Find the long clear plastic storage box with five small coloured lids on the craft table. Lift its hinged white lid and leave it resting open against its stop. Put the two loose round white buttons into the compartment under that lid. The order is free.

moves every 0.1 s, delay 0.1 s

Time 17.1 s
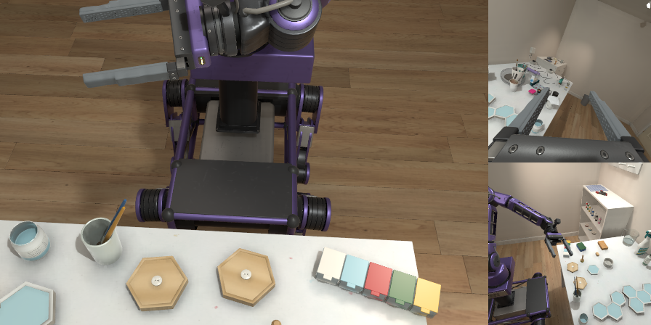C553 R453591363401507486484467593080e555556444

hold
R504504498500499499500
R511511495499497497500
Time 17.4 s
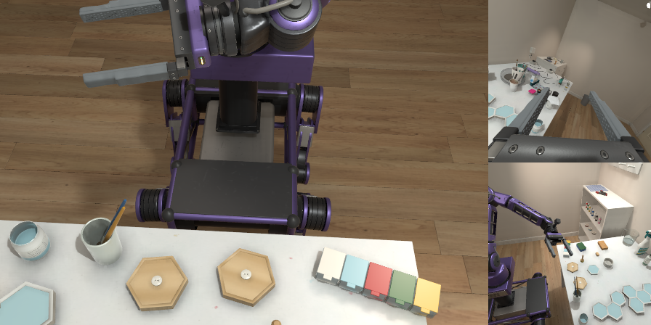C553 R453591363401507486484467593080e555556444

R520520492498495494500
R527527489498493492500
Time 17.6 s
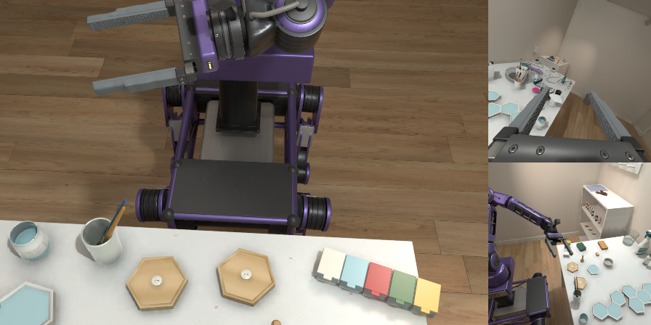C553 R456595361402510482480469593080e555556445

R531532487498492491500
R534535486498492490500
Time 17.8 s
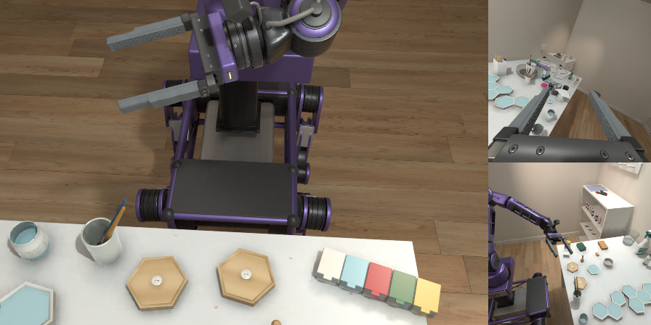C553 R462601359404515477473472592080e555555447

R535535486499491490500
R534535486499491490500
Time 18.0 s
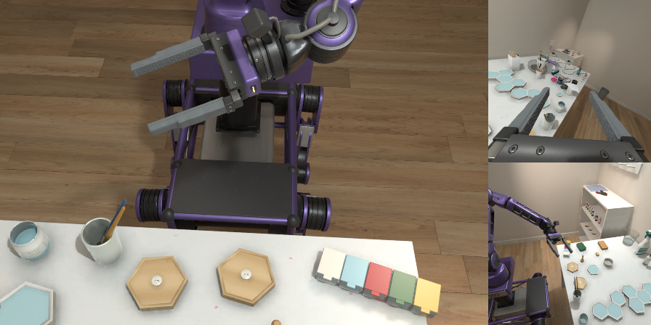C553 R470609356407522470465475590080e555555448

R534535486499491489500
R535535485500491489500e502502500
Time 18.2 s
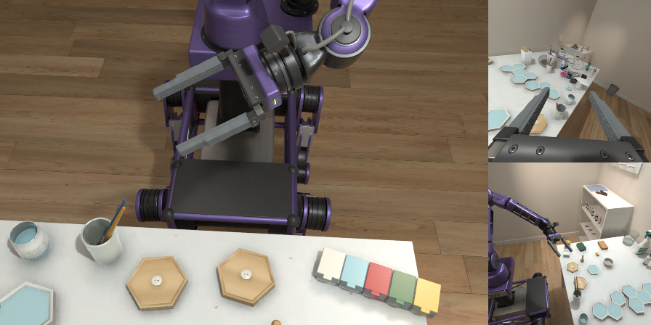C553 R478617353411529464458479588080e555555449

R535535486500491489500
R535535485500490489500
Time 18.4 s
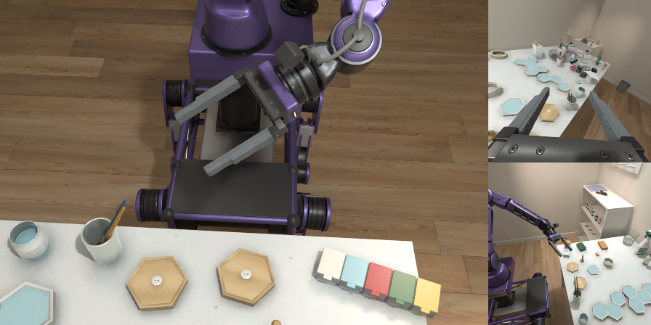C553 R485624349416535458450482585080e556556449

R534535486500489489500
R535535486501488488500
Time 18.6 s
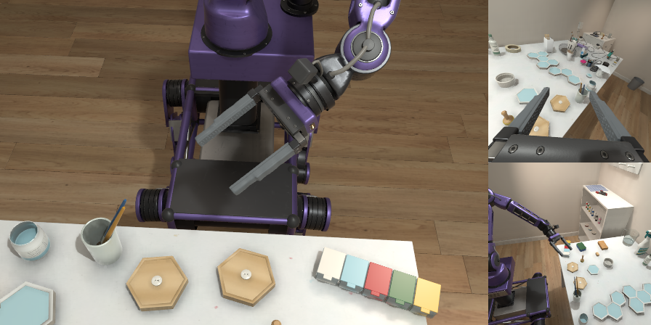C553 R493632346423542452442487581080e557556448

R534535486501487488500
R533534486501486488497
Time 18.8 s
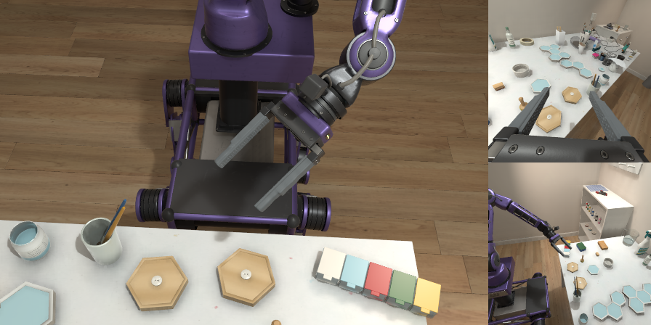C553 R501640343432549446434492575080e557557448

R532532487501486489500
R530530488501486489500
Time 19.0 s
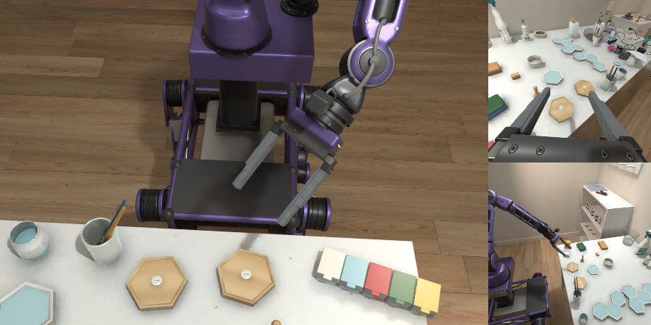C553 R508647340442555439426497568077e559559447

R528528488502485489500
R526526489502485490497
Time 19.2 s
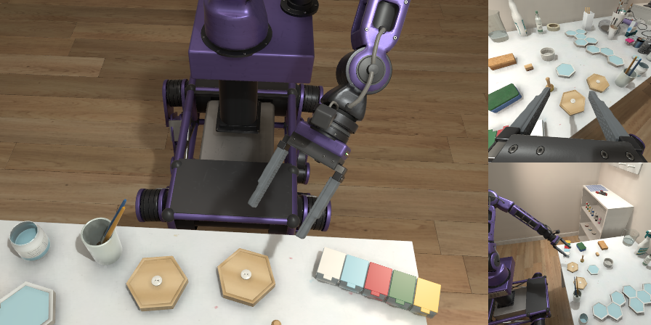C553 R515654338453559434420503559077e561561446

R525525490502485490507
R525524490503484490500
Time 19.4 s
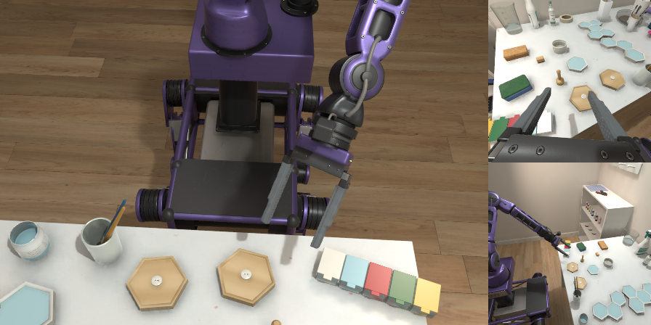C553 R520660335466563431414508550074e564565445

R524523490504485491500e509517486
R524523490505485491497e503513481
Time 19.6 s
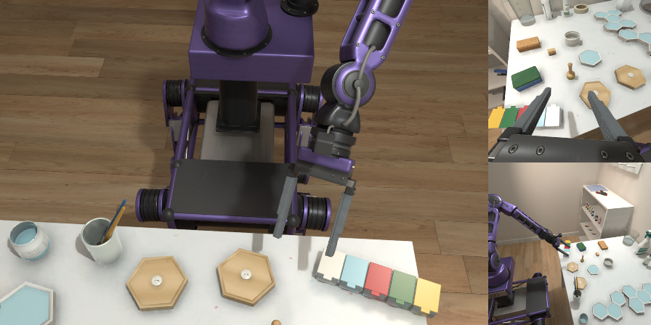C553 R525665333478567429409513540074e568571444

R524523490505485492500e501511479
R522522491505486493500e498509477
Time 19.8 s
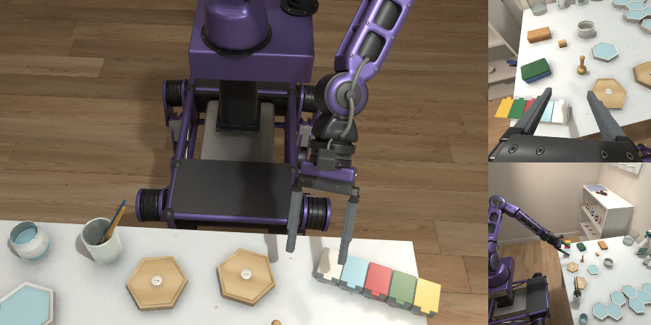C553 R531670331491571430406517530071e569574440

R517517493504489494500e496506480
R511512495503492496500
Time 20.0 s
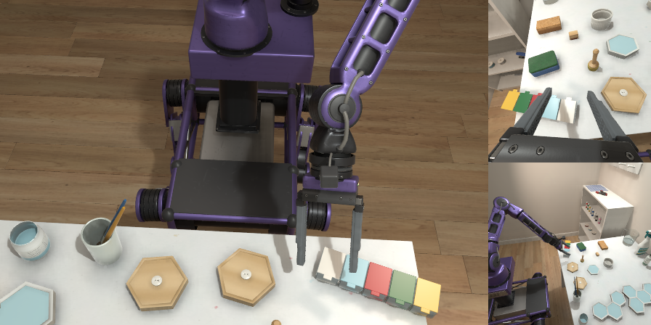C553 R535675329501574433405521522071e569576435

R507507498502496498500
R503503499501498499503
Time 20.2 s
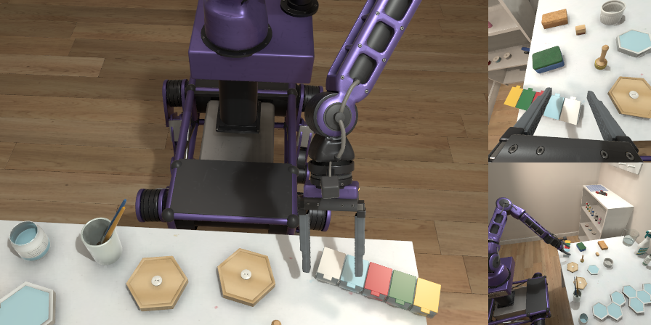C553 R537677328506575434404523518071e568577432

hold
R500500500500500500496
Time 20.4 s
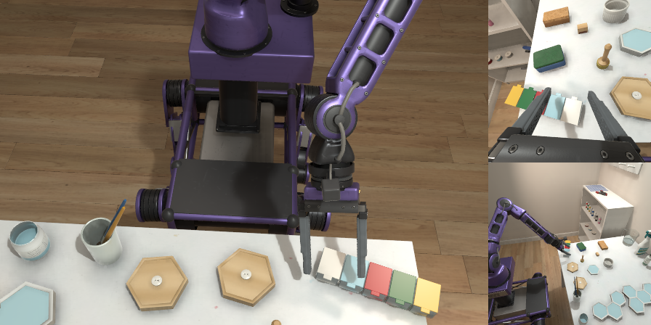C553 R538677328507575435404523517074e568577431

hold
hold
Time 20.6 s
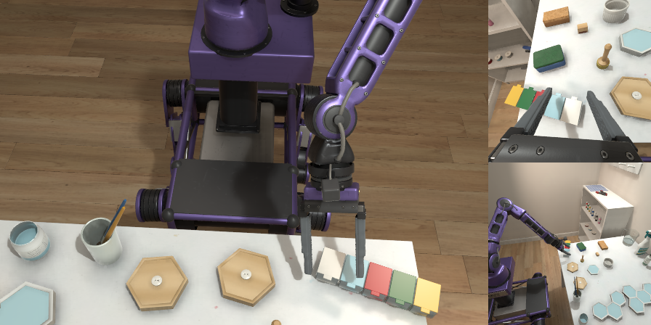C553 R538677328507575435404523517070e568577431

hold
R505507497500500500495
R509514494500499500500
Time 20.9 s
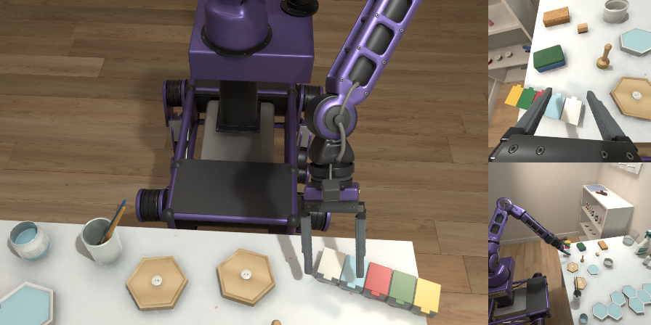C553 R538677328507575435404523517070e568577431

R507515492
R503513491
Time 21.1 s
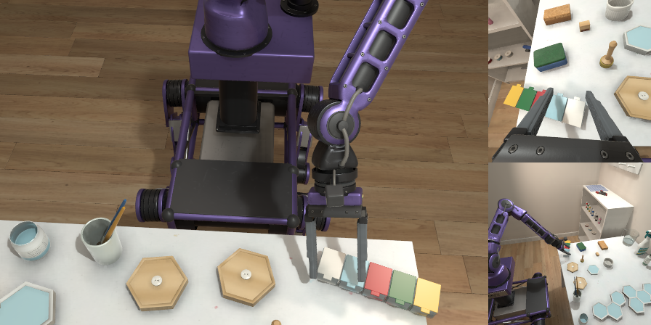C553 R540681327507575435404523516065e569580430

R502511493
R502509496
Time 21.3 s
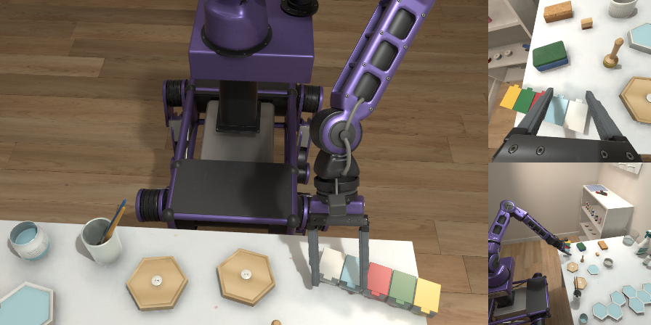C553 R541683325507575435404523516065e570583428

R501506499
R500504501
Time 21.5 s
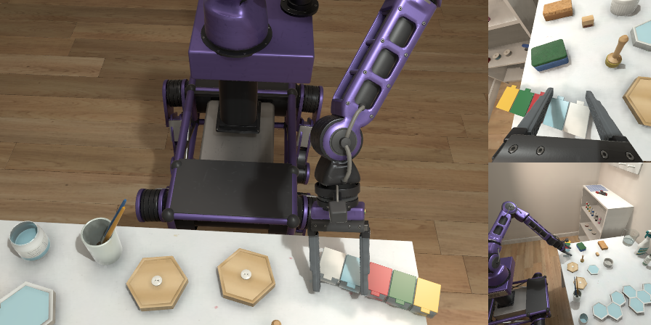C553 R541685324507575435404523516065e570585427

hold
R500501501
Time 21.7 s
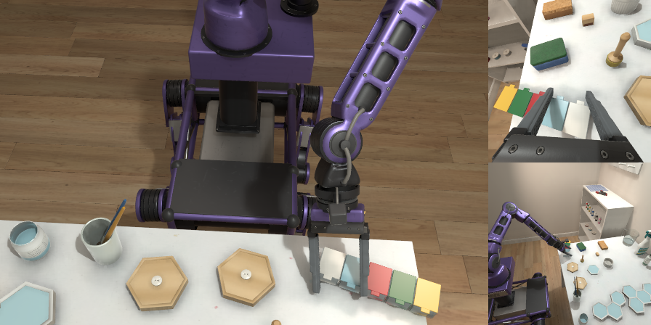C553 R541686324507575435404523516065e571586427

hold
R500501501500500500484
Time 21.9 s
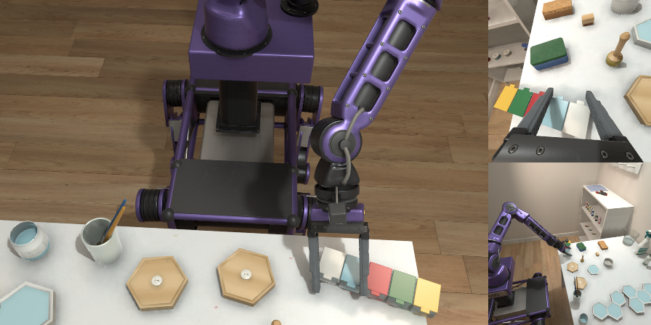C553 R541686324507575434404523516065e571586427

hold
hold
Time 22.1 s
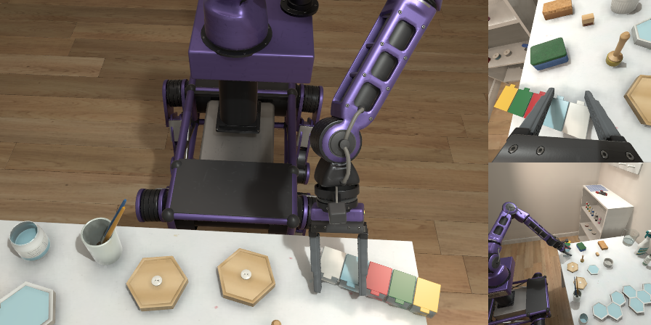C553 R541686325507575434404524516054e571586427

hold
R500500500502500503500
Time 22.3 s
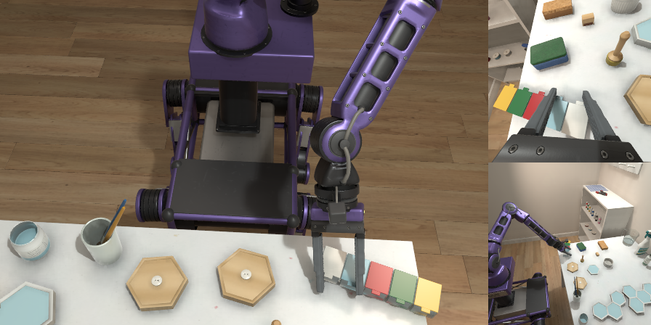C553 R541687325507575434404523516052e571586427

R500499500504501509497
R499500501505501513500
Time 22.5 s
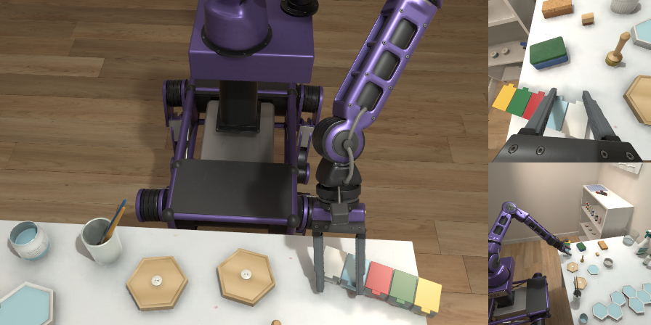C553 R541686325505577436403520517052e571585427

R497503504507502514500
R498500502505501513500e461461479
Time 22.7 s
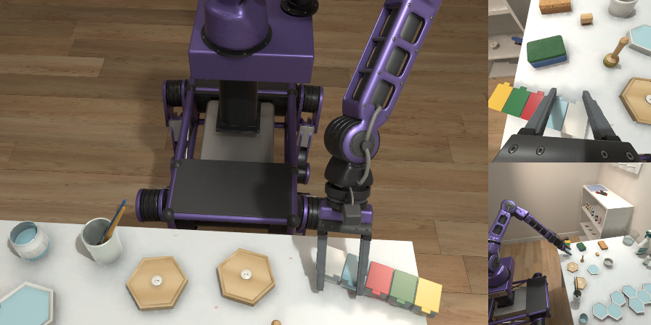C553 R541686325496579439402509519052e568581427

R500499499502499508506e472476484
hold
